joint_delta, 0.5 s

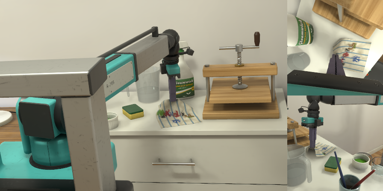R joints 15 91 262 5 -84 56, 842 -191 886, 14 5 -99, -94 -32 -15, 2. Torso joints 623. Camera -1041 -493 1565, 92 21 -33, 19 -98 -9

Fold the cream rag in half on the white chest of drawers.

R582493367644638388498
